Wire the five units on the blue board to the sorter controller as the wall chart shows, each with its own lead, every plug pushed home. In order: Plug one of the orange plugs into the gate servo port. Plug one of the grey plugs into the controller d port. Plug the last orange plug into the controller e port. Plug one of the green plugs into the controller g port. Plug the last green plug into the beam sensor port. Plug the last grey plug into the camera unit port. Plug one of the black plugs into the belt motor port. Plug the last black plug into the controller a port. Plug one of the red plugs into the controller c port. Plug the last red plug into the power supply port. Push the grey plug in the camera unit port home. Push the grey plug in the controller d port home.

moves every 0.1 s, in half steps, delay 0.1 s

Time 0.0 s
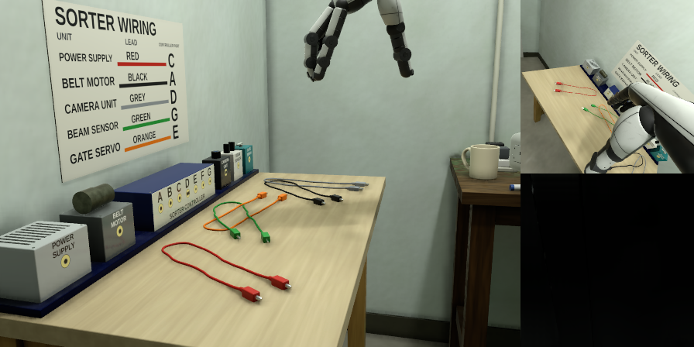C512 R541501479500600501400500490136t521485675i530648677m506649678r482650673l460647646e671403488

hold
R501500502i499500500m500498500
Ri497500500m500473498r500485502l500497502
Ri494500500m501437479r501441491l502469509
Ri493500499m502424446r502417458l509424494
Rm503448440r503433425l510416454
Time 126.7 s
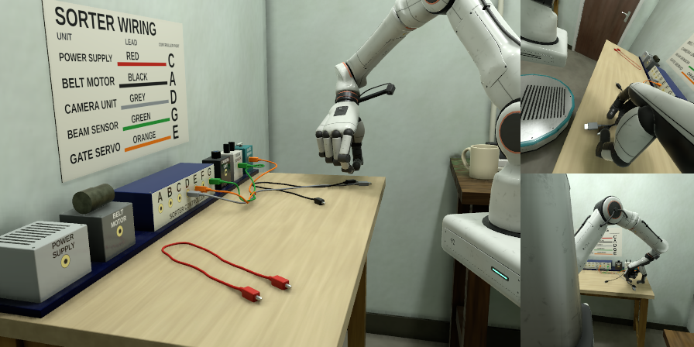C512 R557568570513599493451500413013t524542654i525591656m509562605r486557594l470556584e596461521

R519526485500488500500
R512528491
R505524495
R503516497
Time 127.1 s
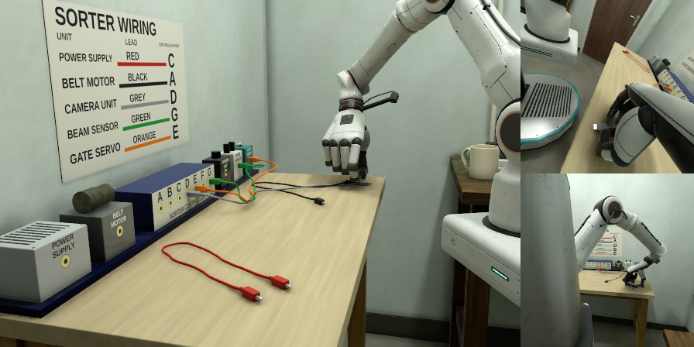C512 R560574568513599493457499410013t524542654i525591656m509562605r486557594l470556584e596461521

R501510498
R499506498
R499502498
hold
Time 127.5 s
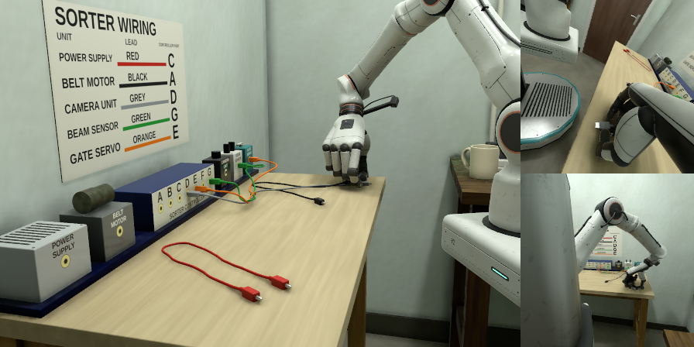C512 R560576568513599493457499410013t524542654i525591656m509562605r486557594l470556584e596462522

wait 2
R501500498
R501502498
hold
R499502498
hold
Rt500500501
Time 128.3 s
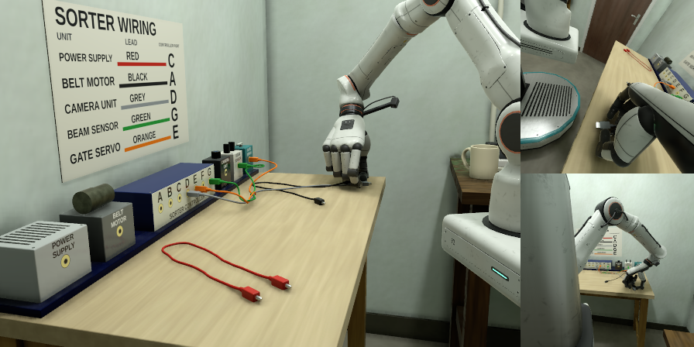C512 R561577568513599493457500410012t525543654i525591656m509562605r486557594l470556584e596462522

hold
Rt499500501
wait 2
Rt499504501i500496501
R499502498t500504501
Ri500495500
R501504498t500502500i500495500
R501504498t500502500i501495500
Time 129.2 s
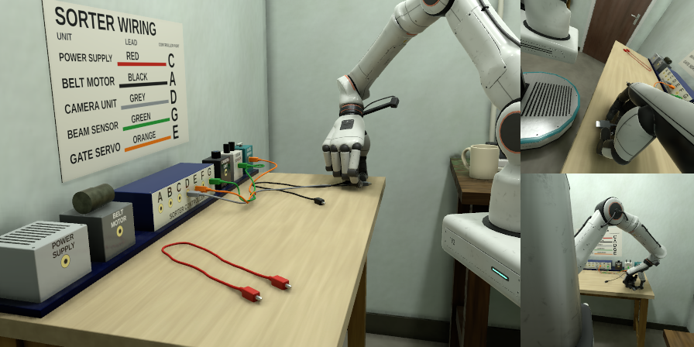C512 R560576568513599493457500410007t525546654i525587657m509562605r486557594l470556584e596462522

Rt500499499i500498499
Rt501505497i501494496m500500497r500501497l500500498
Rt501511495i502489494m500499495r500500496l500500496
Rt501513495i502488494r500500496l501501496
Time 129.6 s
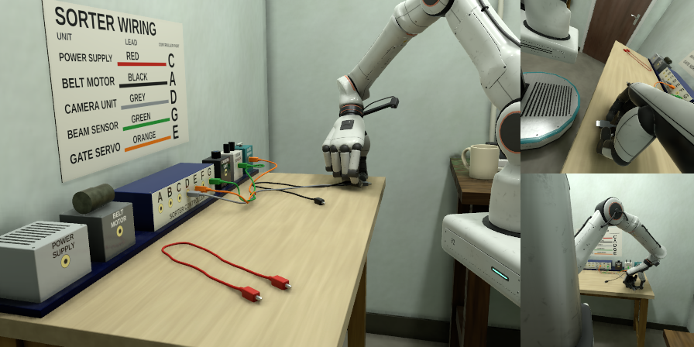C512 R560577568513599493457499410004t525547653i526584655m509562604r486557593l470556584e596462522

R501498498t501513496i502488495m500500495r500500496l501501496
R501484498m500500495r500500496l501501497
R502466499t501511496i502488495m500500496r500501496l500501497
R502444501502506499500t500506498i501492497m500500496r499501496l500501497
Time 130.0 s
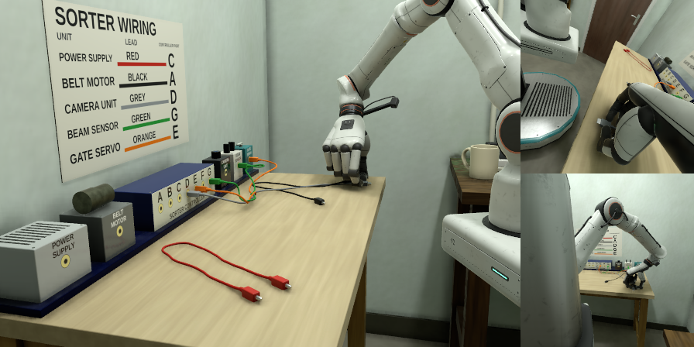C512 R561576568513599493457499410001t525550653i526583656m509561597r486557587l470557578e596462521

R502430501500516500500t500504499i501495498m500500496r499501496l500501497
R498432499500534500500t500504498m500500496r500501496l500501497
R490442494499550498500t500506497i501493496m500501497r500501497l500501497
R483454490498558499500t501508497i502491496m500501497r500502497
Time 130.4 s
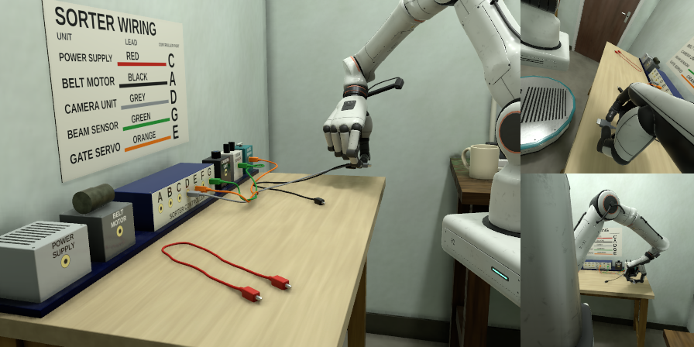C512 R561562568512599492445500416001t525549654i526583656m509561592r486558582l469558574e600457516

R480464489498558501500t501509496i502490495m500502498
R478470487501558502500t501511495i502489494r499502499
R476474486502558501500t501512495i502488494
R476480486502558501500t501513494i502487493
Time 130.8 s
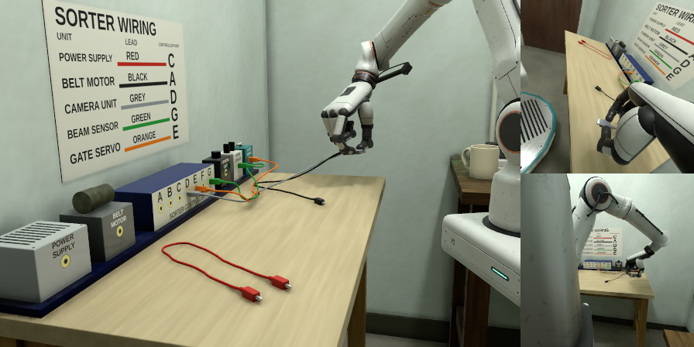C512 R556554565509599487415500448002t525549654i526583656m509563589r486560580l469559572e606450506

R473484484502558501500t501515494i503485493r500501499
R471486483502558501500
R471490483503558503500
R469492483503558503500
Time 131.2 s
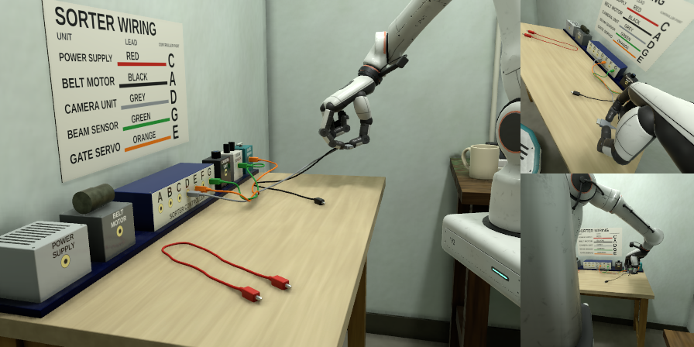C512 R549551562503599484401501489002t525550654i526582657m509564589r486561579l469559572e610444493

R469494483502558501500
R466496482502558501500
R466500482502556501500
R467502484504554501500
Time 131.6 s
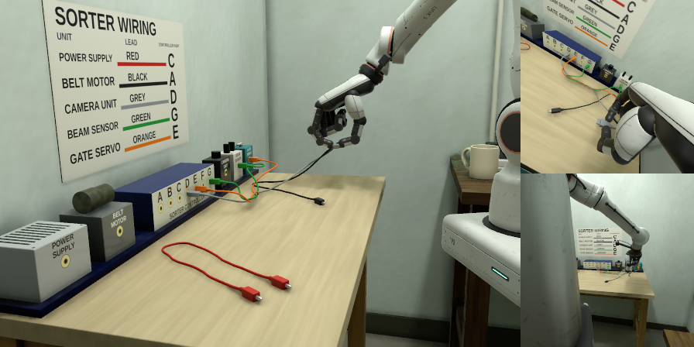C512 R542550559496599485406501533002t525550654i526582657m509564589r486561579l469559572e614441478

R469502485504548499500
R472502487502540499500
R475502490502534501500
R479504491502530501500
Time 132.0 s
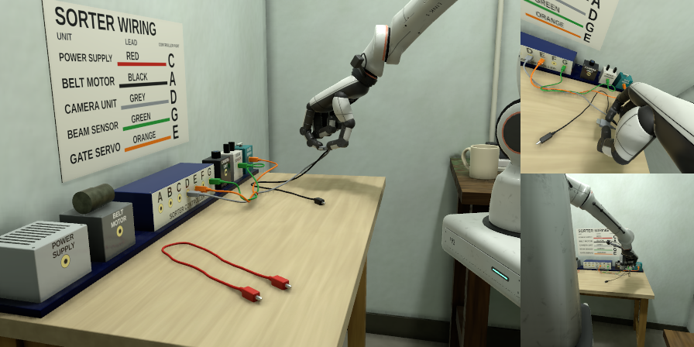C512 R535551556491599487424502565002t525550654i526582657m509564589r486561579l469559572e618440469

R479502491502528499500
R481504491502524499500
R481504493502522499500
R481504493500522500500
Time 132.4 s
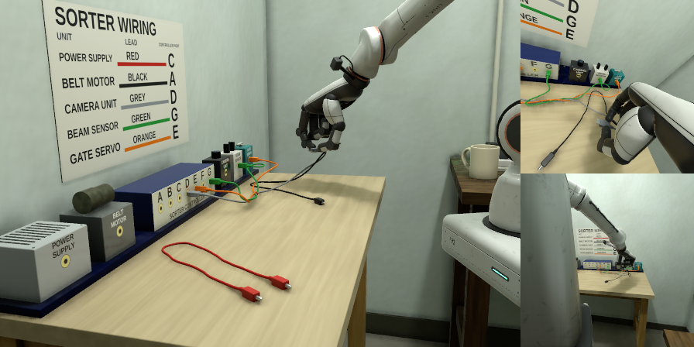C512 R530552555489599491440501580002t525550654i526582657m509564589r486561579l469559572e619440467

R480504495500522500500
R482504494500524500500
R481506493500524500500
R480506493500524500500
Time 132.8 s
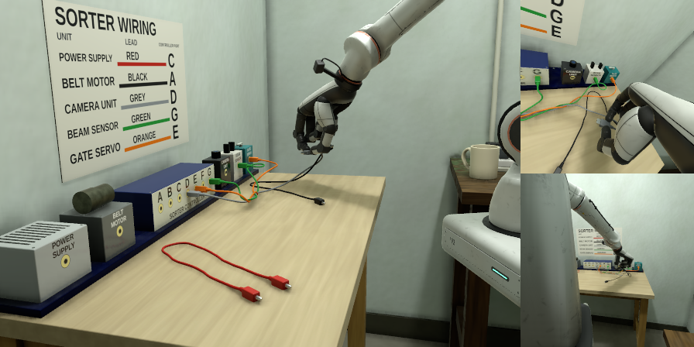C512 R526553554487599493455501589002t525550654i526582657m509564589r486561579l469559572e618440468

R476508494500528500500
R473510493500532500500
R467516492501538498500
R455520495501548498500
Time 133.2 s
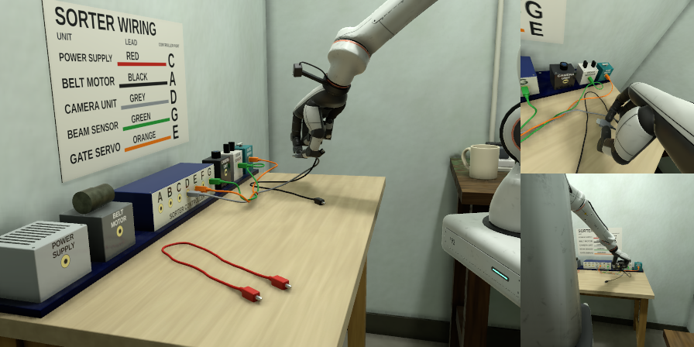C512 R521555553486599496475501597002t525550654i526582657m509564589r486561579l469559572e615440471

R447524495500552500500
R446528498500550500500
R451530501499544498500
R453530504499534498500
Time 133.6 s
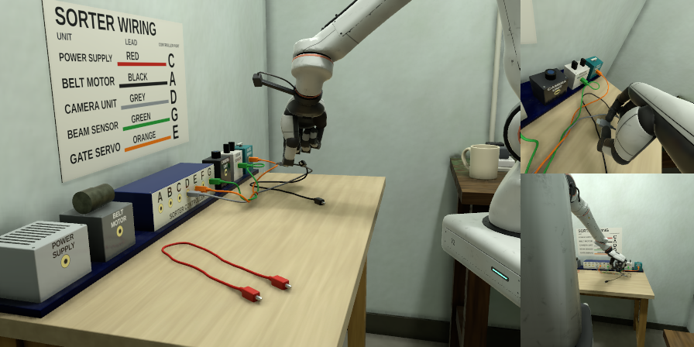C512 R510559553485599502513500599002t525550654i526582657m509564589r486561579l469559572e599443478

R464524505500522500500
R476516504
R488508503
R496502501t501513494i502486492
